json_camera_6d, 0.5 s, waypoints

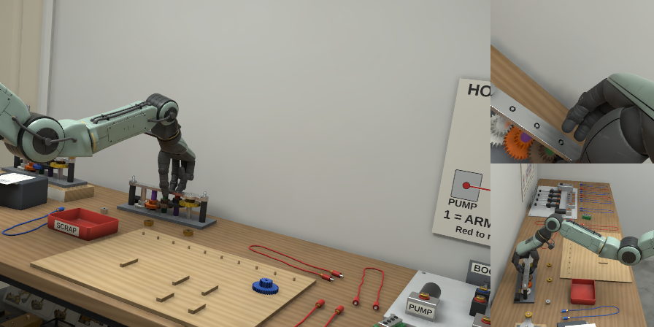R -211 72 1563, -12 98 16, 39 -10 91, 36, tips 19 29 149, 31 84 150, 8 84 150, -14 48 80. Base. Camera 439, 12 -98 -17
{"arm": {"position": [-0.211, 0.072, 1.563], "rotation": [-0.912, -0.170, 0.372, 0.393, -0.104, 0.914], "gripper": 0.036, "thumb": [0.019, 0.029, 0.149], "index": [0.031, 0.084, 0.150], "middle": [0.008, 0.084, 0.150], "ring": [-0.014, 0.048, 0.080]}, "base": [0.000, 0.000, 0.000]}

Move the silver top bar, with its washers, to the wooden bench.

{"arm": {"position": [-0.211, 0.071, 1.563], "rotation": [-0.912, -0.170, 0.373, 0.393, -0.105, 0.914], "gripper": 0.024, "thumb": [0.019, 0.035, 0.149], "index": [0.031, 0.076, 0.150], "middle": [0.008, 0.079, 0.150], "ring": [-0.014, 0.048, 0.080]}, "base": [0.000, 0.000, 0.000]}
